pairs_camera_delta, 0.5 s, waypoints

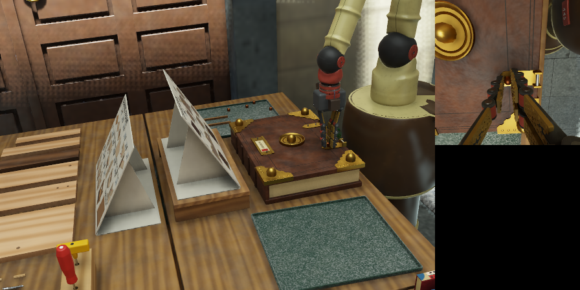R 364 -14 1591, 7 88 46, 97 -16 16, 12. Base. Camera 1720, -7 -88 -46

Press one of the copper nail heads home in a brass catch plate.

position x=+1 y=+0 z=+0 rotation rx=+0.1 ry=+0.0 rz=+0.0 grip=+14 | base forward=+0 left=+0 turn_left=+0.0
